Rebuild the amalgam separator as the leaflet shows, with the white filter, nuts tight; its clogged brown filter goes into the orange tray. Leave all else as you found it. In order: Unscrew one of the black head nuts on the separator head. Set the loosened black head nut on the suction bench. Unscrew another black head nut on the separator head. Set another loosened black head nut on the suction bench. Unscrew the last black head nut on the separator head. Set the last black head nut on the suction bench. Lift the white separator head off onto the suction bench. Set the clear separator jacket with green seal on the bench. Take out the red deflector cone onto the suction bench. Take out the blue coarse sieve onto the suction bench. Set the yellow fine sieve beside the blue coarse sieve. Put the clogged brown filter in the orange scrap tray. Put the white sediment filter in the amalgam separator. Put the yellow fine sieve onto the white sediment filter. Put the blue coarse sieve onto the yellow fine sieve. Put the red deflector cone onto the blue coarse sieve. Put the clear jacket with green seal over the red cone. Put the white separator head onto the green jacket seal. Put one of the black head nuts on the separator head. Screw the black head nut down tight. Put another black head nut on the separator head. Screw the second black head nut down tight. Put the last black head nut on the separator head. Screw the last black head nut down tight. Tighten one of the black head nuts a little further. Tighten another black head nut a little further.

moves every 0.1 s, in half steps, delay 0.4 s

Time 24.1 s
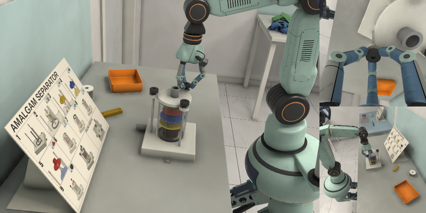C530 R533621490500600500400500503022t500481647i517511646m483508646e618542493

R500498497500388500500i483485489m523492488
R500498497499390502500
R500498497499390502500
R501500498500390500500
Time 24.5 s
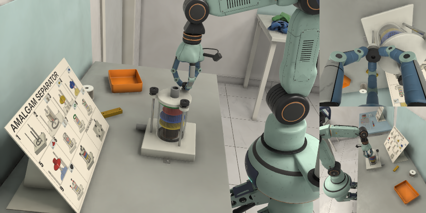C530 R533621490500600500430500429022t500481647i517511646m483509646e618542493

R501500498500400500500t500513494i486490492m517493492
R501500498500436500500t500505498i495496498m506497498
R503500500500486500500t500499500i501500500m499500500
R502500501500544500500t500497500i503501500m497501500
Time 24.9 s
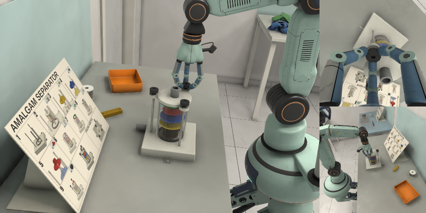C530 R533621490500600500507500400022t500481647i518510646m484509646e618542493

R500500500500588500500t500495500i504502500m496503500
R500500500500604500500t500492499i507505500m493504499
R500500500500608500500t500494499
R500500500498610499500i502502500m496502500
